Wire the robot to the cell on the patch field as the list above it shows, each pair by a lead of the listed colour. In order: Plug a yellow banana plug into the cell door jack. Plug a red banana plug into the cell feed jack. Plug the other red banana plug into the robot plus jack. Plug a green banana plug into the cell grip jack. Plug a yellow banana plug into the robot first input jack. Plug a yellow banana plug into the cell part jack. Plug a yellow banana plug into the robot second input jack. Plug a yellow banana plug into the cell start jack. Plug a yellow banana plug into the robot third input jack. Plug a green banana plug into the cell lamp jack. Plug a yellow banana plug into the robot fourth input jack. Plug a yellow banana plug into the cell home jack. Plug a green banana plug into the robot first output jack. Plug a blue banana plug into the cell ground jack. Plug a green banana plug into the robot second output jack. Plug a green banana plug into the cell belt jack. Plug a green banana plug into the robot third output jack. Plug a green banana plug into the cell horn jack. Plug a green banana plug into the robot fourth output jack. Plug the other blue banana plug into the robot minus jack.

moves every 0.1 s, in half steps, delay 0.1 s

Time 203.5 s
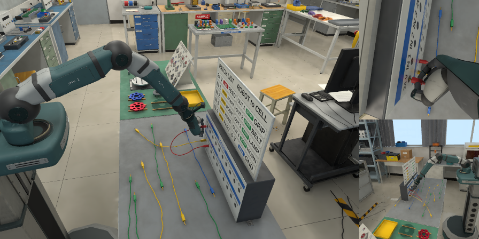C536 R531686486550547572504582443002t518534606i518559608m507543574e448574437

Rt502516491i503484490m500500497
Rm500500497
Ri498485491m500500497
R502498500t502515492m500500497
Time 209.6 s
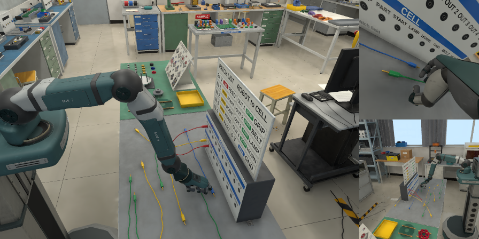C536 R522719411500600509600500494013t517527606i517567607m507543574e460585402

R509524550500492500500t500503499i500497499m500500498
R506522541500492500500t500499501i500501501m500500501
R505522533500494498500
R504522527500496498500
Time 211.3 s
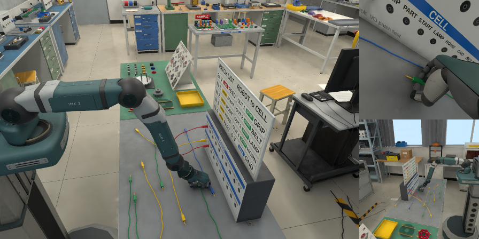C536 R524727422500600509600500501005t517531606i518560608m506543574e461594409

Rt500501499i500498499
Rt500503499i500496499m500500498
R500500500506508499500t501504498i501494498m500500497
R498500500516522498500t501503498i501496498m500500497
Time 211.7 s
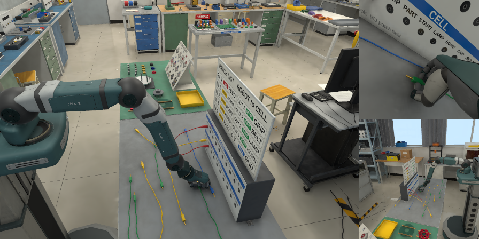C536 R524727422500599511600500499002t518533606i518558607m507544572e461594409

R498500500527534496500t500503499i500496499m500500497
R498502500535542493500t499502499i500498499m500500497
R498502500540548490500t499501500i500498500m500500497
R496504497544548486500t499500500
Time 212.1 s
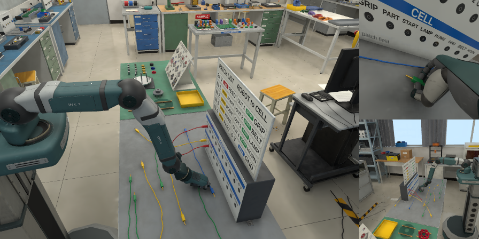C536 R524727423510594532596499471002t518534606i518558608m507544569e461595408

R496504497545544482500t500499500i500498499
R496504497544540478500m500500501
R496504499540532478500i500499499m500500502
R498502500533524481500m500500503
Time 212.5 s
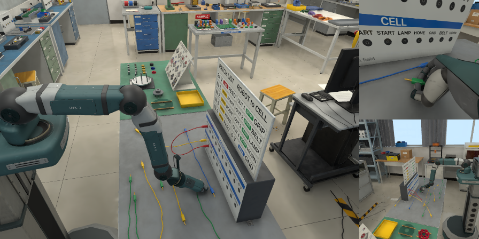C536 R524727424534578552584500445003t517533606i518558607m507544569e461602407

R498502500520514487500m500500503
R500502500509506493500
Ri500499500
Rm499500502
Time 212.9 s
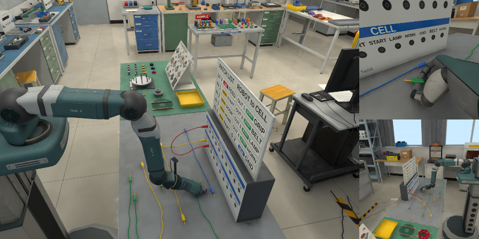C536 R524726424542571557580500440003t517533606i518558608m507543571e461605407

hold
Rt500502499i500497499
Rt501506498i501494497m500501499
Rt501510496i502490495m500500497
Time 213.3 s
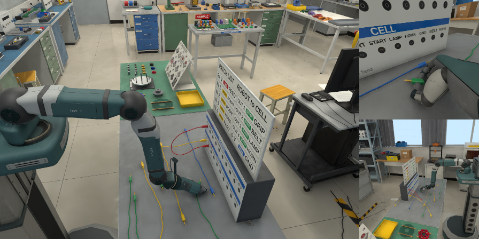C536 R524726424542571557580500440002t518533606i518558608m506543571e461605407

Rt501511495i502489494
Rm500500497
R498502502m500500497
Rm500500497
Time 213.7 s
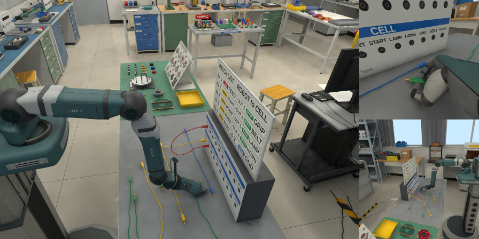C536 R524726424542571557580500440002t518534606i518557608m506543567e461605407

Rm500500497
hold
R500500500
R498490500504502499500m500501498
R498474500508506499500
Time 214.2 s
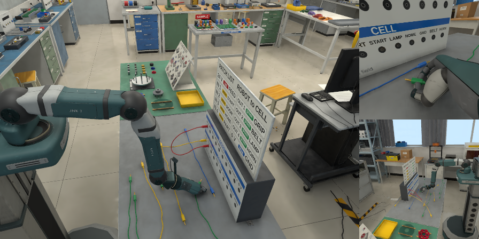C536 R524726424542571557580500440001t518534606i518557608m506543564e461605407

R500456502512508498500
R502444500516510498500
R500446500516510498500
R498456498514508498500
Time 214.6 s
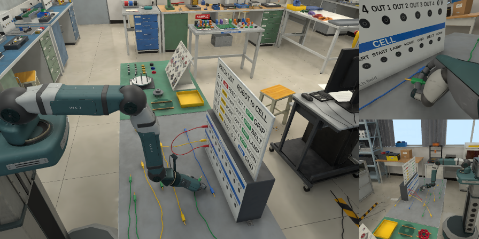C536 R524717424546565561576505436002t518534606i518557608m506544563e461596407

R498472500508506499500
R498486500504502499500
R500496500
hold
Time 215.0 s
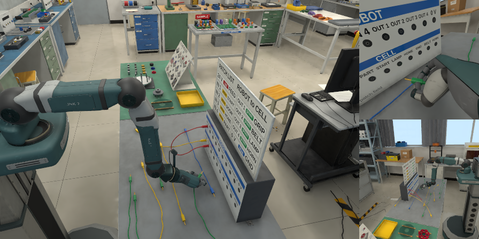C536 R524712424549561562574508433002t518534606i518557608m506544563e461593407

hold
R478488501506502501500
R449474501510506501500
R421464501516508502500
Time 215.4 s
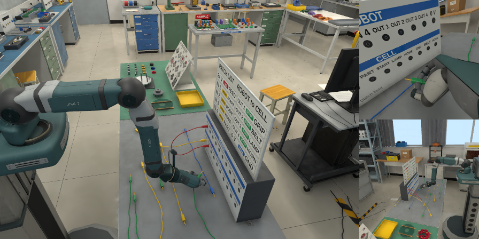C536 R521710424550560563573510433002t518534606i518557608m506544563e461590408

R402460504520508503500
R395454515522508503500
R401446530524504502500
R419438557526500502500
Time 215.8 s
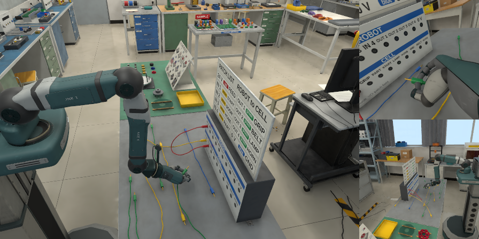C536 R502701425552552568569520431002t518534606i518557608m506544563e459582411

R443432583528494502500
R466430606528490502500
R483432617526486502500
R490434622526486502500
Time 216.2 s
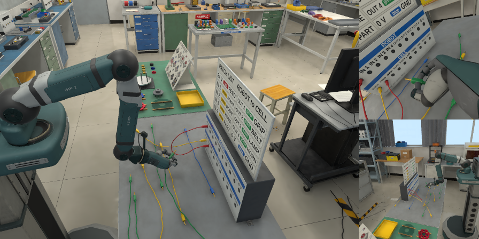C536 R491687442549539578571534439002t518534606i518557608m506544563e452571423

R492434622526486504500
R496436621526488504500
R500436621525488506500
R500436623525488508500
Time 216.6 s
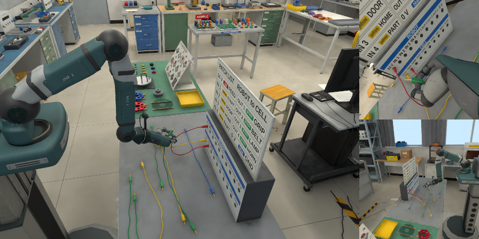C536 R490673466541525588575545452002t518534606i518557608m506544563e442561434

R496434621523490507500
R492432620523490509500
R492430620523490509500
R492428620525492512500
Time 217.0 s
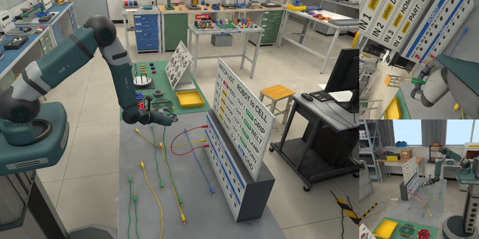C536 R490659491533512594575557466002t518534606i518557608m506544563e432552441

R492428620523492511500
R494426622523492511500
R498426623522494513500
R500428623522494515500
